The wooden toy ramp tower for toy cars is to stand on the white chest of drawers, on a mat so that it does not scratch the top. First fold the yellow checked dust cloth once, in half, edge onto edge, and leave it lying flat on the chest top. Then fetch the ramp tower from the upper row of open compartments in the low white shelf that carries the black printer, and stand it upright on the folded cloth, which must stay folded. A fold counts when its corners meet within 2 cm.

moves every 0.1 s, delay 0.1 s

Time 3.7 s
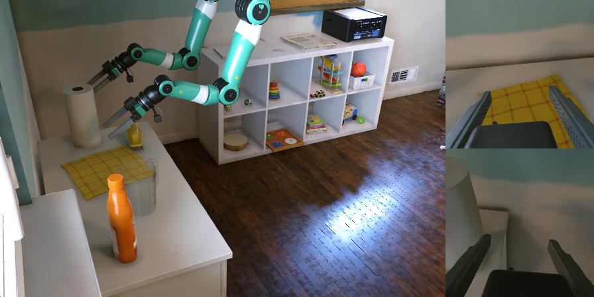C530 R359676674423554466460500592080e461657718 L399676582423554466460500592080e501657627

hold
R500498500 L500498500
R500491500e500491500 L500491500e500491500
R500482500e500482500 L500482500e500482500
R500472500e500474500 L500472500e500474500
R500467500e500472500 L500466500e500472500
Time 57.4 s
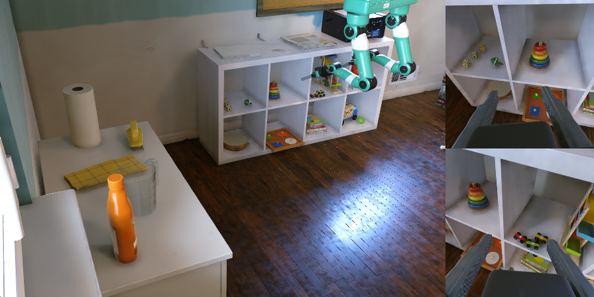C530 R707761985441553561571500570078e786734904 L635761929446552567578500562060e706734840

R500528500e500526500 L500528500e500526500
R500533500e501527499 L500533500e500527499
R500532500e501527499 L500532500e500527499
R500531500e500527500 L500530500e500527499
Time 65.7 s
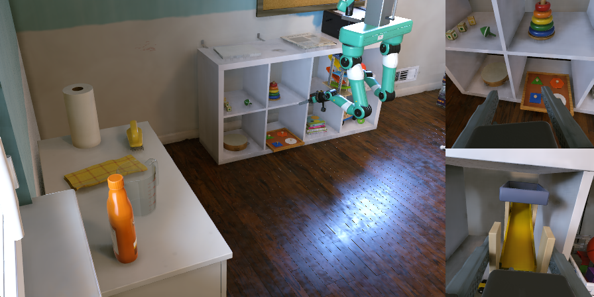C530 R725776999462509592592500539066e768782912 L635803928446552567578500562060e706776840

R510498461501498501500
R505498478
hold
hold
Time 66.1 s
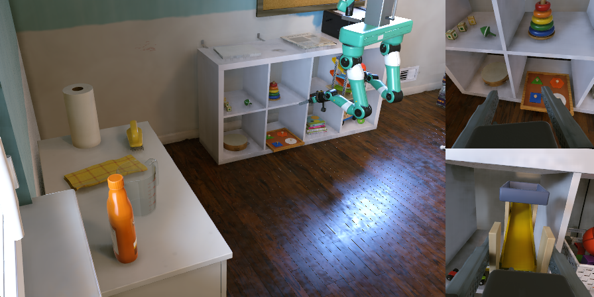C530 R728776999460510591591500541066e773777898 L635803928446552567578500562060e706776840

hold
R500499500502500500500
hold
hold
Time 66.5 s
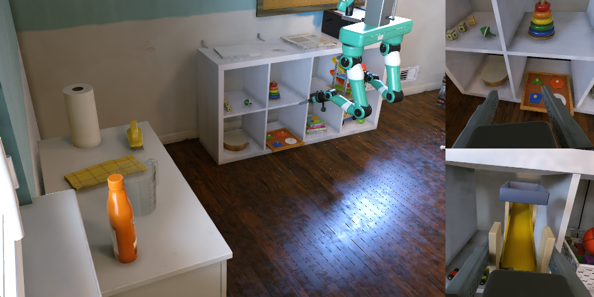C530 R728776999459509591591500541066e774777897 L635803928446552567578500562060e706776840

R500499501501500501500
hold
hold
hold
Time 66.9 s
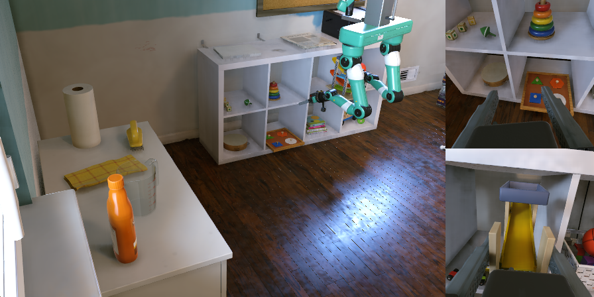C530 R728776999459508591591500541066e773777897 L635803928446552567578500562060e706776840

hold
hold
R499498500
hold
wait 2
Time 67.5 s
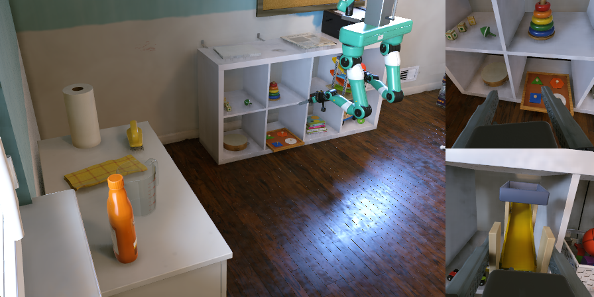C530 R728776999459508591591500541066e773777897 L635803928446552567578500562060e706776840

hold
B496501500
B485504500
B470508500
B457511499
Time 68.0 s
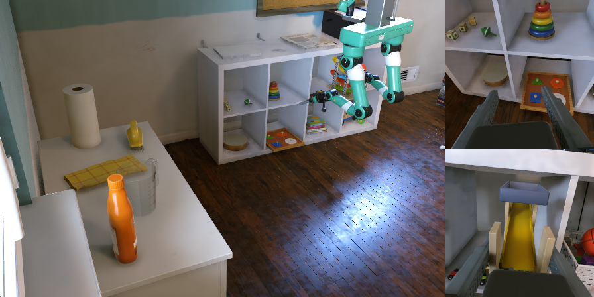C530 R729776999459508591591500541066e775777895 L636803926446551567578500562060e707776838

B449513499
B449513499
B456511499
R498498502 B468508499
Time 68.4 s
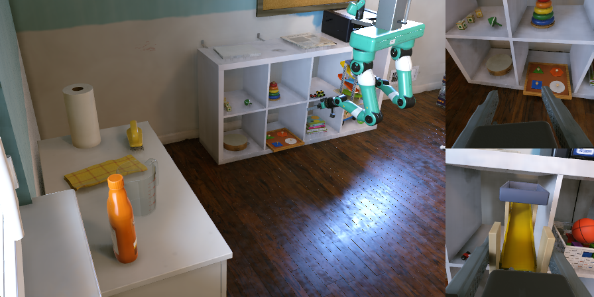C530 R740776987460509591591500540066e783777876 L646803904447552567578500562060e715776819

B484504500
B496504503
B501510510
B499519519
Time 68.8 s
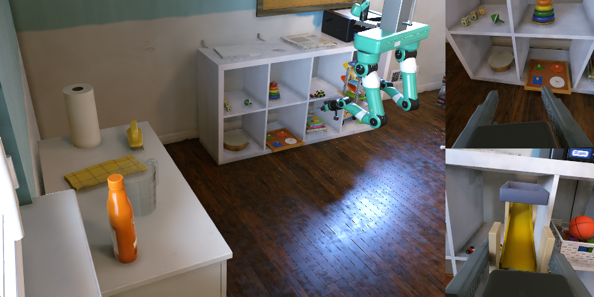C530 R741776981459508591591500541066e787777867 L648803898446552567578500563060e719776810

B496529529
B493538537
B491546544
B490552551
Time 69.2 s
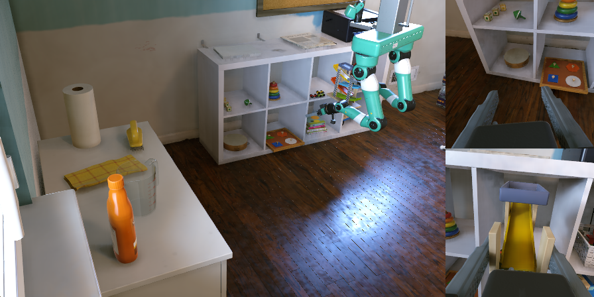C530 R717776968449508586586500551066e775777860 L634803876439552560571500571060e714776796

B489557557
B487562562
B486565565
B486567567
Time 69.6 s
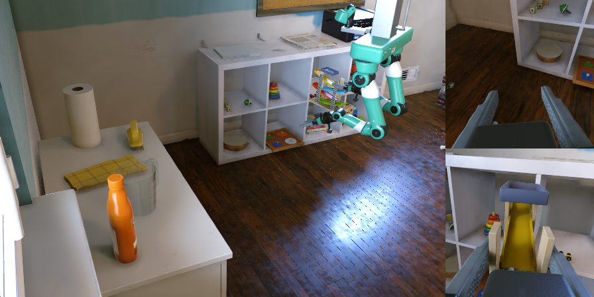C530 R687776946436508577577500564066e763777851 L619803842430551550559500581060e712776778

B486568568
B486568567
B486566565
B487562562
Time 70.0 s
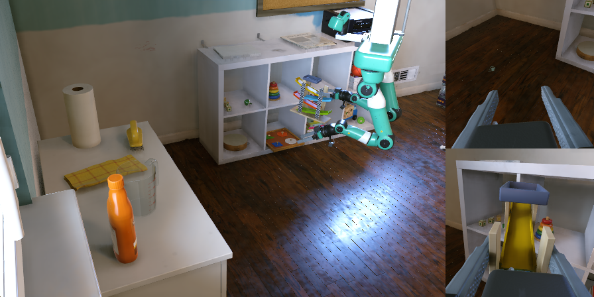C530 R650776905421508560561501579066e745777828 L607803788421551533539500592060e713776745

B488558559
R501498502502500500500 B490553553
B492547546
B493539539
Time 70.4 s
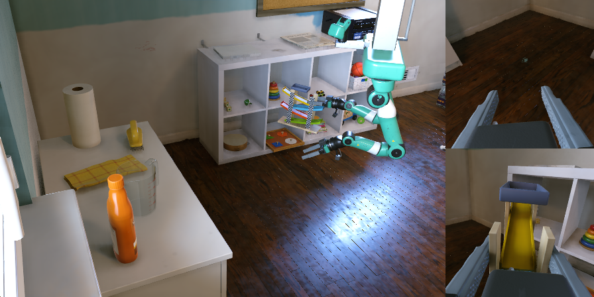C530 R632776876413508548548500587066e738777815 L607803754417552521525500597060e717776728

B494531531
B496522523
B498513513
B500506506
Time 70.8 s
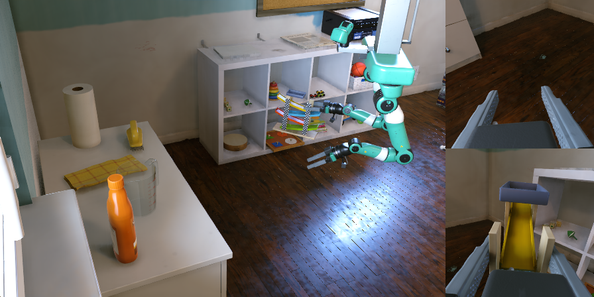C530 R624776856409508540541499591066e734777803 L610803732415552514516500599060e722776715

B504506507
R499498501500500501500 B509512515
B514521526
R497499496 B519530536
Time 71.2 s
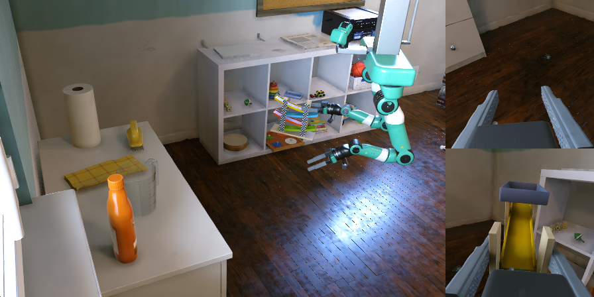C530 R618776852408509537538499593066e731777802 L608803728415552511513500599060e721776714

R498499497500500502500 B524537545
B527543553
B530549559
B532554564
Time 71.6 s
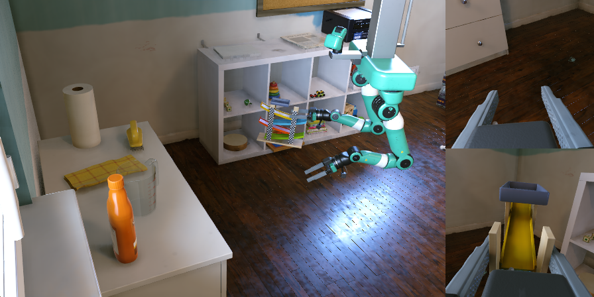C530 R594776825403508524524500597066e715777793 L602803701414552499499500600060e716776704

B534557568
R500499499 B535558571
B535559571
B535558570
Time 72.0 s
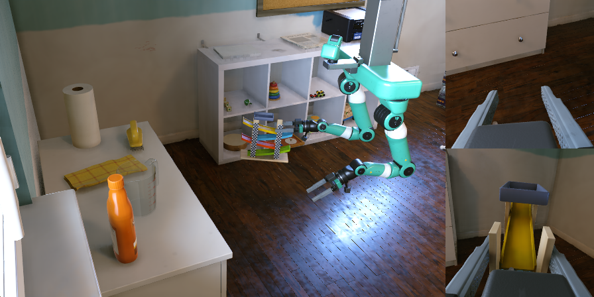C530 R564776773400508501501500600066e687777768 L601803654417551479476500597060e711776682

B534556569
B532553565
B530550560
B527544554
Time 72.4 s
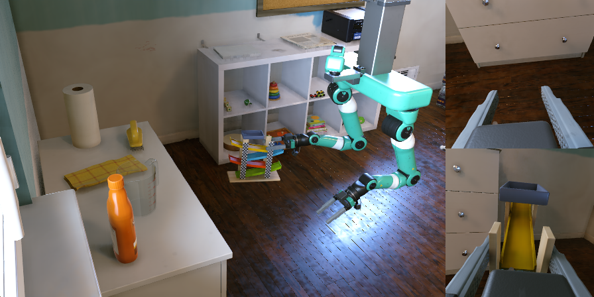C530 R549776726402508481481500598066e671777744 L608803616423551463457500590060e711776665

B524538546
B520531537
B515523528
B509514519
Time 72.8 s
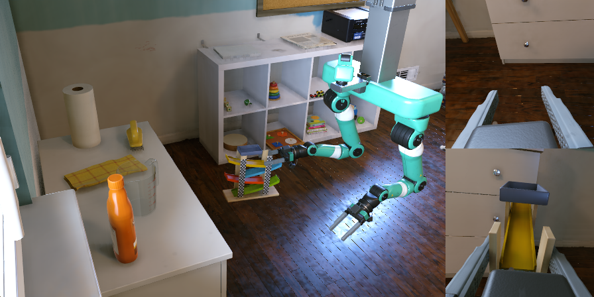C530 R545776696405508470470500595066e663777729 L617803593427551454447500585060e713776655

B504506509
hold
hold
hold
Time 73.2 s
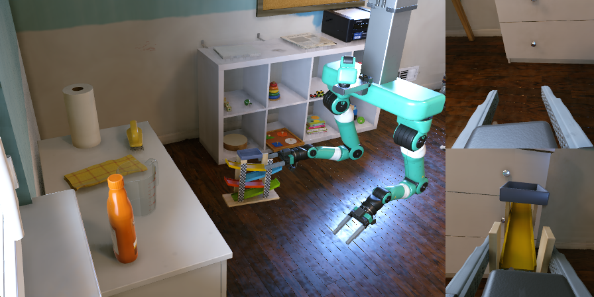C530 R545776693405508468468500595066e663777727 L618803592428552453445500584060e713776654

hold
hold
hold
hold
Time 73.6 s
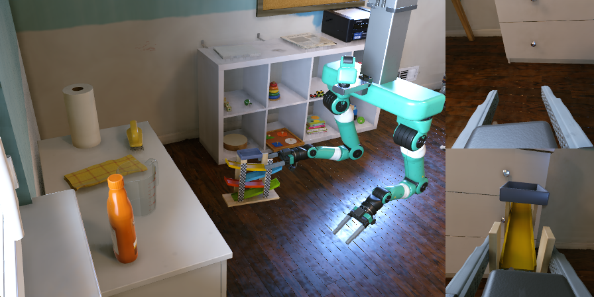C530 R545776693405508468468500595066e663777727 L618803592428552453445500584060e713776654

R500498500 L500499500
R500495500e500496500 L500496500e500496500
R500491500e500492500 L500492500e500492500
R499487500e500487500 L499488500e500487500
R499483500e500483500 L499484500e500483500
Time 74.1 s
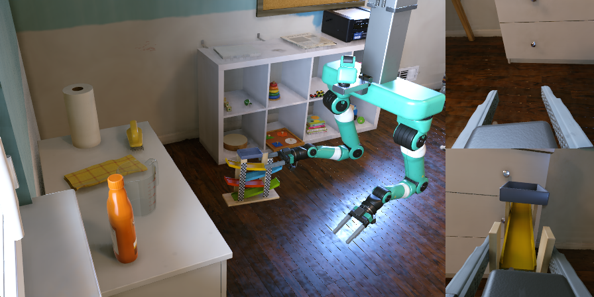C530 R545775693405508468468500595066e663775727 L618802592428552453445500584060e713775654

R499478500e500479500 L499479500e500479500
R500474500e500476501 L500475500e500475500
R500470500e500474501 L500471500e500474500
R500467499e499473501 L500468500e499473500
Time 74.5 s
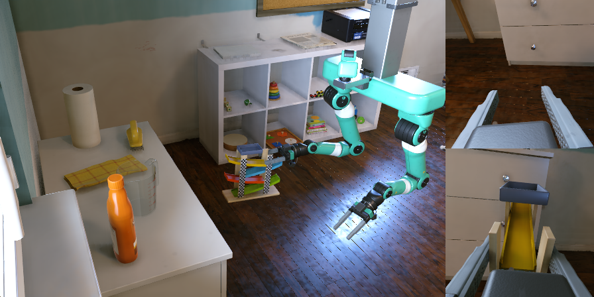C530 R545768693405508468468500595066e663768727 L618795592428552453445500584060e713767654

R500466499e499473501 L500467500e499473500
R500468499e499473501 L499469500e500473500
R499470500e500473500 L499472500e500473500
R500472500e500473500 L499474500e500473500
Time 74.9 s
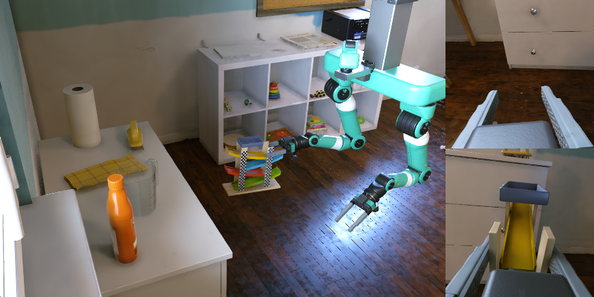C530 R545758693405508468468500595066e662759727 L618784592428552453445500584060e713759654

R499472500e500473500 L500474500e500473500
R500471500e500473500 L500473500e500473500
R500472500e500473500 L500473500e500473500
R500472500e500473501 L500474500e500473500
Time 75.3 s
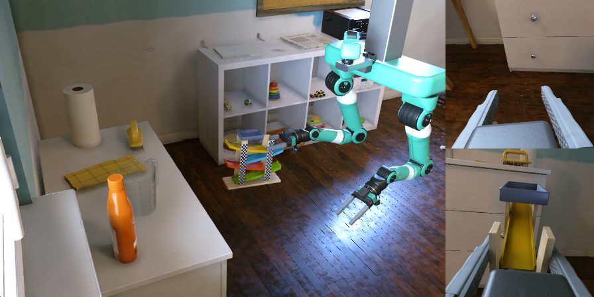C530 R545750693405508468468500595066e662752727 L618777592428552453445500584060e713752654

R500472500e500473501 L500473500e500473500
R499472499e499473501 L500473500e500473500
R499472499e499473500 L500473500e500473500
R499472499e499473500 L499474500e500473500
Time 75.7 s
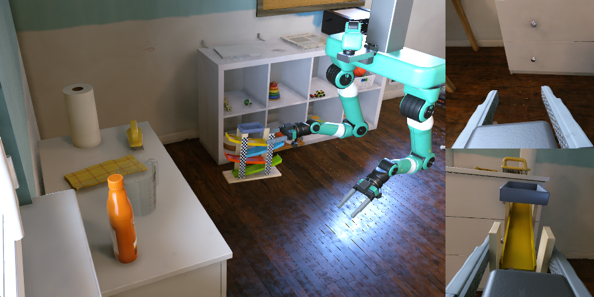C530 R545741693405508468468500595066e662744727 L618768592428552453445500584060e713743654

R500472500e500473500 L499474500e500473500
R500472500e500473500 L499474500e500473500
R500472500e500473500 L500474500e500473500
R500472500e500473500 L500473500e500473500
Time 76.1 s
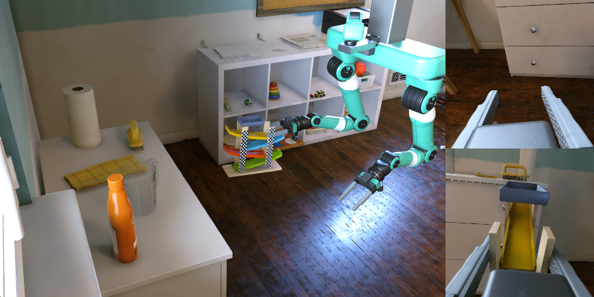C530 R545733693406508468468500595066e662735727 L618760592428552453445500584060e713735654

R500472500e500473500 L500473500e500473500
R500472500e500473500 L500473500e500473500
R500472500e500473500 L500474500e500473500
R500473500e500473500 L500474500e500473500
